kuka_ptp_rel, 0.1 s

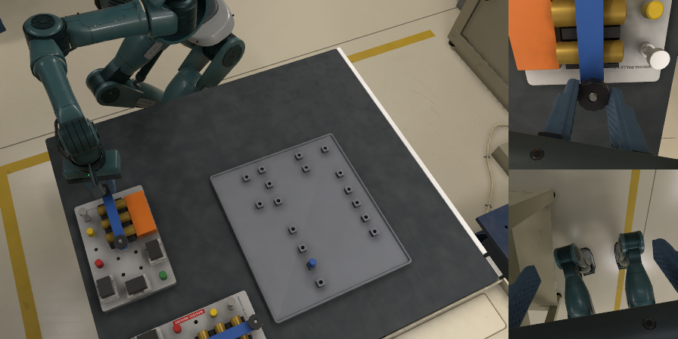R joints 105 15 -69 87 -75 114 -102, 416 -29 228, 0 0 -100, 0 -100 0, 110. L joints 98 -15 88 94 83 93 -20, 430 458 74, 1 1 -100, 86 -51 0, 28. Torso joints 158. Base. Camera 516 1039 1034, -35 -37 -86, -77 63 4

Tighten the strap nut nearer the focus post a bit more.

L: PTP_REL {A1 0.17, A2 0.40, A3 0.20, A4 -0.15, A5 0.04, A6 0.16, A7 -1.74}
L: GRIP(18.4)
